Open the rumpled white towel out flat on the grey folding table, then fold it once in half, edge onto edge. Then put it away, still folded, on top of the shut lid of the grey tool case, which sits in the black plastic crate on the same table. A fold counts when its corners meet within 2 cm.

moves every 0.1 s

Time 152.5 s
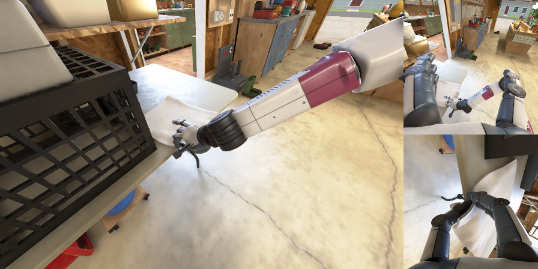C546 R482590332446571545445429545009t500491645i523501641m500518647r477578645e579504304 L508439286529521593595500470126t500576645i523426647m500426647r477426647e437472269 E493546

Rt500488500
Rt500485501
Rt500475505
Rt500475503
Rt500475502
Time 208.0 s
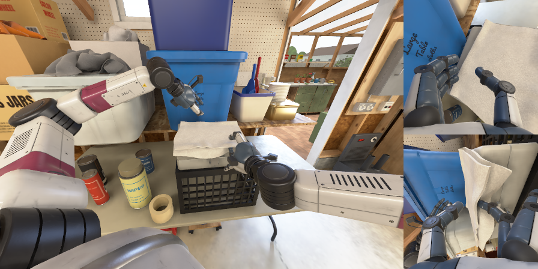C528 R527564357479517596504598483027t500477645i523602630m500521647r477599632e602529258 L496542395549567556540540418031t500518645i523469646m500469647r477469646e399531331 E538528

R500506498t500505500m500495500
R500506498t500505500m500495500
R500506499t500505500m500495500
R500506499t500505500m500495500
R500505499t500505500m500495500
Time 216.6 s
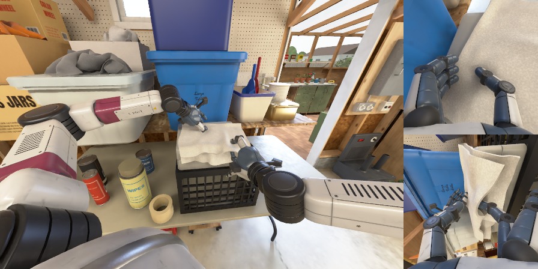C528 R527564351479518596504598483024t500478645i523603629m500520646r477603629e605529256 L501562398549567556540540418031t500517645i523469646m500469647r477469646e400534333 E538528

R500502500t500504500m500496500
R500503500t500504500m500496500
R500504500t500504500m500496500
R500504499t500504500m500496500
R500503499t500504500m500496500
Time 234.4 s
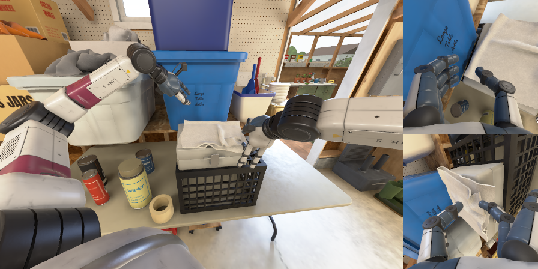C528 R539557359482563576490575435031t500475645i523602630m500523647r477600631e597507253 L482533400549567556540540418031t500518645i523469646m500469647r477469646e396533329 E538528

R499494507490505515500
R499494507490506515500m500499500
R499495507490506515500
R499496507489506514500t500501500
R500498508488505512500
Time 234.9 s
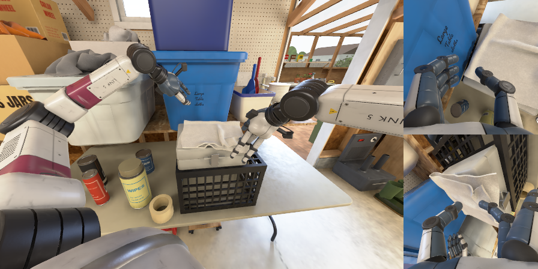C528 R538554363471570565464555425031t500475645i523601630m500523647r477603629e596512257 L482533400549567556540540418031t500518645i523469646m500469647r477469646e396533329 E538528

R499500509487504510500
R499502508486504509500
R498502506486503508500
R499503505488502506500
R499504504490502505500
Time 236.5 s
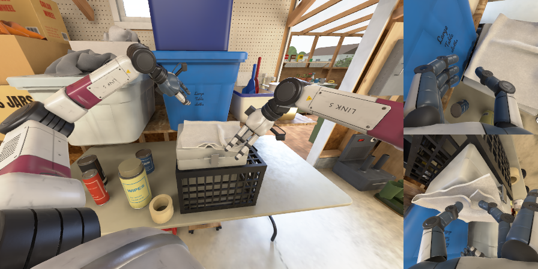C528 R537562367460581543450521416029t500476645i523601630m500523647r477603629e585523267 L482533400549567556540540418031t500518645i523469646m500469647r477469646e396533329 E538528

hold
Rt500505500m500494500
Rt500505500m500494500
Rt500505500m500494500
Rt500505500m500494500
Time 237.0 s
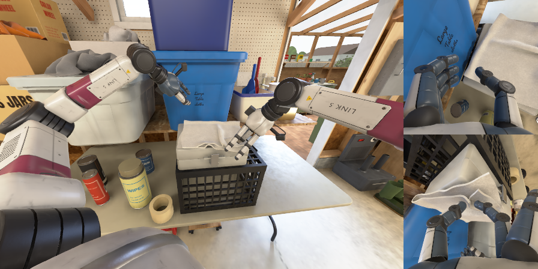C528 R537562367460581543450521416014t500483645i523601630m500514647r477603629e585523267 L482533400549567556540540418031t500518645i523469646m500469647r477469646e396533329 E538528

Rt500505500m500494500
Rt500505500m500494500
Rt500505500m500494499
Rt500505500m500493499
Rt500506500m500493499
Rt500506499
Rt500508497i500501499m500488495r500499501
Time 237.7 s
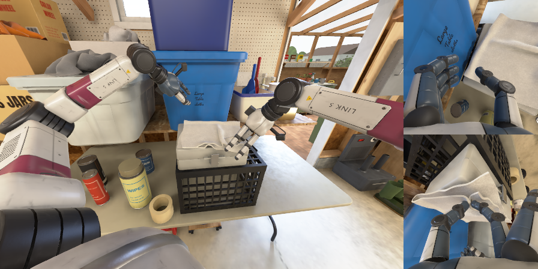C528 R537562367460581543450521416002t500488646i523601630m500508649r477603629e585523267 L482533400549567556540540418031t500518645i523469646m500469647r477469646e396533329 E538528

Rt500519491i500498501m500472484r500495504
Rt500528484i500495504m500460472r500494505
Rt500529482i500493505m500458469r500494505
Ri500495504r500494505
R500501500t500528483i500497502r500494505
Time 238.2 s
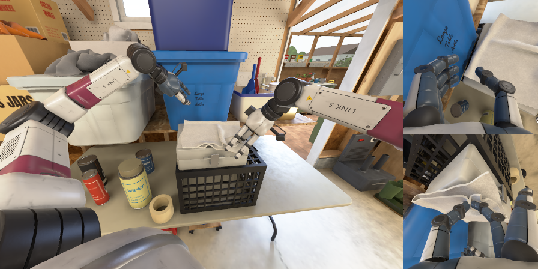C528 R537562367460581543450521416000t500490645i523592638m500507648r477597634e585523267 L482533400549567556540540418031t500518645i523469646m500469647r477469646e396533329 E538528

Ri500499501r500493505
Ri500499501r500493504
Ri500498502r500496503
R500501500i500498501r500495503
Rr500495503
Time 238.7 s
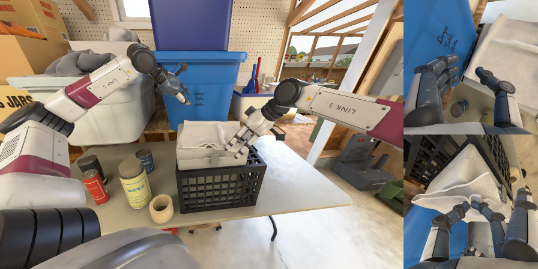C528 R537562367460581543450521416000t500490645i523588641m500507648r477588640e585523267 L482533400549567556540540418031t500518645i523469646m500469647r477469646e396533329 E538528

Ri500499501r500498501
Ri500497502r500498501
Rr500498501
Ri500499500
hold
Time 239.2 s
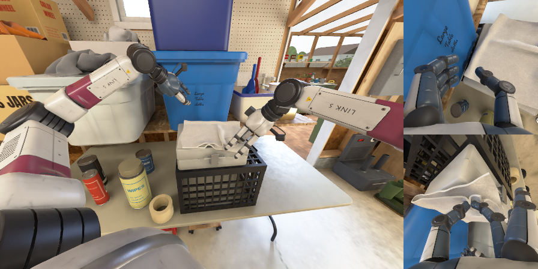C528 R537562367460581543450521416000t500490645i523585642m500507648r477583643e586523267 L482533400549567556540540418031t500518645i523469646m500469647r477469646e396533329 E538528

Ri500499500r500498501
Ri500497502
Ri500495502
R501497500
R501492499i500498501r500499500
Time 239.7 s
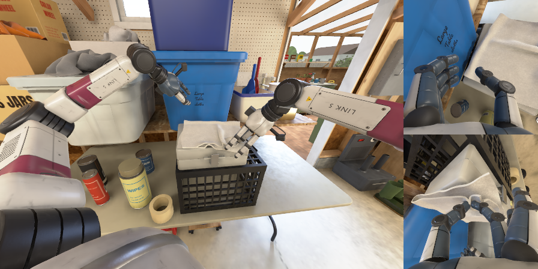C528 R537562367460581543450521416000t500490645i523581644m500507648r477582644e585523267 L482533400549567556540540418031t500518645i523469646m500469647r477469646e396533329 E538528

R502489498i500497501
R503487498r500499500
R504486497r500498501
R505484495r500497501
R506484494
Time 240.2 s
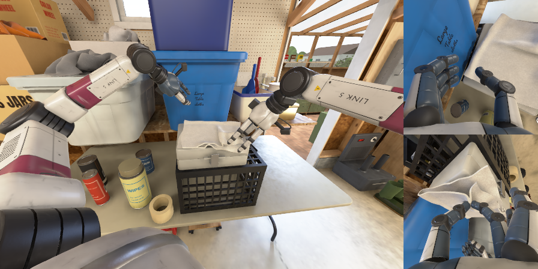C528 R538555366460581543450521416000t500490645i523578645m500507648r477580644e586519265 L482533400549567556540540418031t500518645i523469646m500469647r477469646e396533329 E538528

R507485494
R505489496
hold
hold
hold
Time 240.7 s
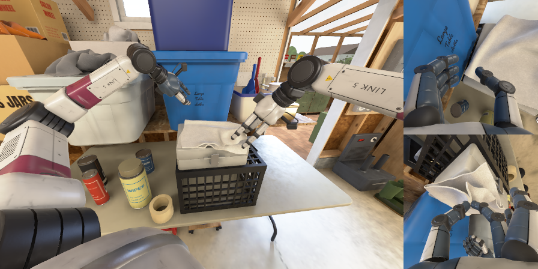C528 R541550364460581543450521416000t500490645i523578645m500507648r477577645e588517264 L482533400549567556540540418031t500518645i523469646m500469647r477469646e396533329 E538528

hold
R501498501501499498500 L503499492501501502500t500513500i500448495m500502500r500448495
R501495503503497496500 L506498483503502504500i500432485r500432485
R501492504504495494500 L509497475504502505500i500445486r500445486
R501491505505494492500 L511497470504503506500i500471485r500471485
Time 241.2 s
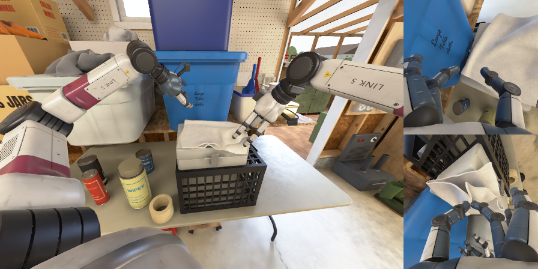C528 R541548365463582545456527414000t500490645i523578645m500507648r477577645e586516264 L484532393546567558536546419041t500529645i523407636m500471647r477407636e395532328 E538528

R501489506506493490500 L514497464505504508500i500488492r500488492
R501488507507492489500 L516497460506504509500i500493494r500493494
R502488507507492489500 L517497457507504510500
R502489506507493490500 L518499457507504510500r500499499
R501491505506494492500 L522505460506503509500r500496496e515487510
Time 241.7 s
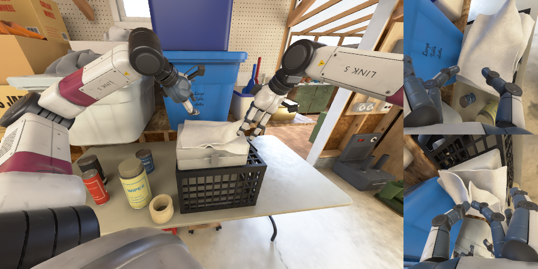C528 R542542369472582550475545414000t500490645i523578645m500507648r477577645e581512265 L493531371539566564521561424042t500531645i523398629m500471647r477401632e398527330 E538528

R502492505505495493500 L525512466505501507500r500496496e520483511
R501494504504496495500 L527519473504498505500e523481512
R500496502503498496500 L527523478504496503500r500498498e527483514
R500498501501499498500 L527526481504496502500e531484514
L525526485504496502500e533484513
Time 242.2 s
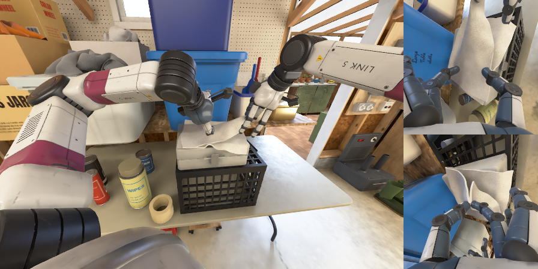C528 R542539370475581553483550415000t500490645i523578645m500507648r477577645e579511265 L506540359531564571520568430042t500531645i523398629m500471647r477401632e412518337 E538528

L521524489503497501500e530490512
L517522493502498501500
L513522497
L510522501
L507518502
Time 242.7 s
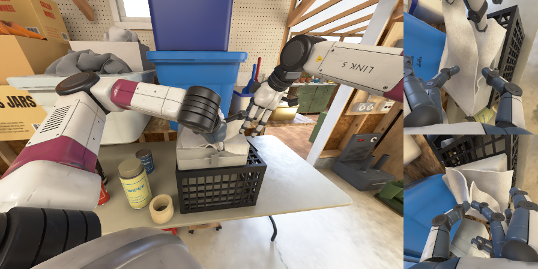C528 R542540370475581553483550415000t500490645i523578645m500507648r477577645e579511265 L515554356528562574521571433042t500531645i523398629m500471647r477401632e424516342 E538528

L504513502
L502507501
hold
hold
hold
R500500500501498498500 L502502505498500499500
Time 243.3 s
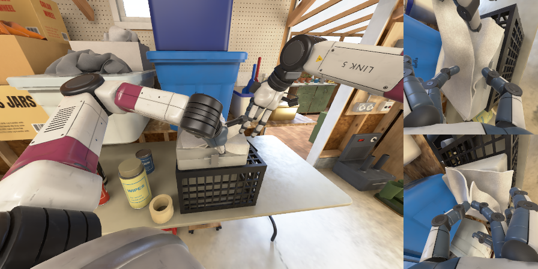C528 R542540370475581553483550415000t500490645i523578645m500507648r477577645e579511266 L516556357528562573521571432042t500531645i523398629m500471647r477401632e425517343 E538528

R500500500502496497500 L504504510496500499500
R500500500502494495500 L504504513496500499500
R500500500502492494500 L503503514496500499500
R500499500503491493500 L501502514
R500499500504490492500 L499501514
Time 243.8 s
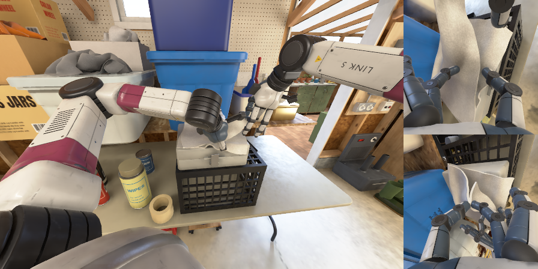C528 R542539370477581554500555417000t500490645i523578645m500507648r477577645e579511265 L517558364529566569522566428042t500531645i523398629m500471647r477401632e423519343 E538528

R500499500504490492500 L498501514
R500499500503491493500 L498500514
R500500500502493494500 L496499513
R500500500502494495500 L494498511
R499500499502495496500 L490496506
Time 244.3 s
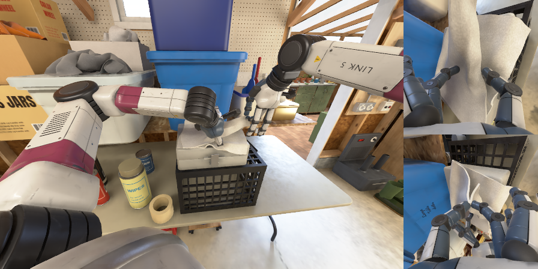C528 R542539370478581554518558421000t500490645i523578645m500507648r477577645e580510265 L515558371529566569522566428042t500531645i523398629m500471647r477401632e420521342 E538528

R500499499501497497500 L488495502
L487494500
R500500500 L487493500
L486493500
L485494499
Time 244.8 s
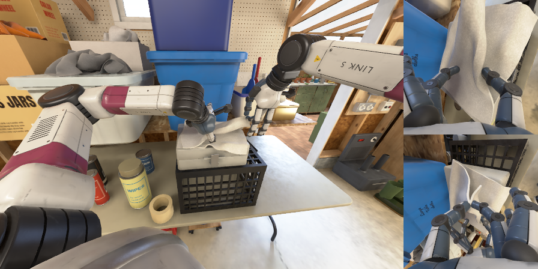C528 R542539370479581554521558421000t500490645i523578645m500507648r477577645e580510265 L508555371529566569522566428042t500531645i523398629m500471647r477401632e413523339 E538528

L485495499499500500500
L486496499497499500500
L486499500494499501500
L485501501493499502500
L484502501494499502500
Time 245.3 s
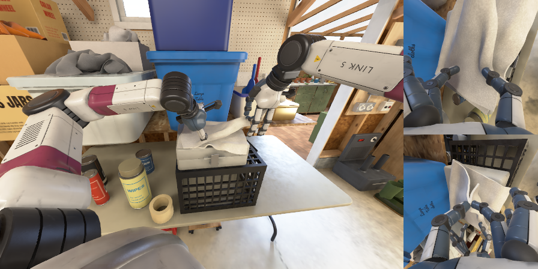C528 R542539370479581554521558421000t500490645i523578645m500507648r477577645e580510265 L500554370527572564522560423042t500531645i523398629m500471647r477401632e406526335 E538528

L485502501495499502500
L485503500
L485503499499500501500
L484504498
L484504498
